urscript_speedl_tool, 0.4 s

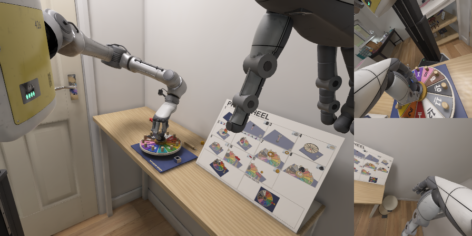R 123 80 216, 0 100 0, 99 0 16, 104, tips 9 -10 133, 25 112 135, 7 113 135, -11 113 131. L -51 436 868, 1 100 0, 48 0 88, 24, tips 15 -31 134, 26 -69 135, 7 -73 135, -11 -45 63. Base. Camera 519, 2 38 93, 100 -5 0

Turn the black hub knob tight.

speedl(in_tool([-0.003, -0.001, 0.000, 0.00, 0.00, 0.00]), a=5) # right
rq_move(0) # right
set_thumb([0.000, 0.000, 0.000]) # right
set_index([0.000, 0.000, 0.000]) # right
set_middle([0.000, 0.000, 0.000]) # right
set_ring([0.000, 0.000, 0.000]) # right
speedl(in_tool([-0.001, -0.001, -0.002, -0.01, 0.00, -0.14]), a=5) # left
rq_move(193) # left
set_thumb([-0.002, 0.035, 0.006]) # left
set_index([0.001, -0.008, 0.001]) # left
set_middle([0.000, -0.010, 0.002]) # left
set_ring([0.000, 0.000, 0.000]) # left
set_base([0.000, 0.000, 0.000])
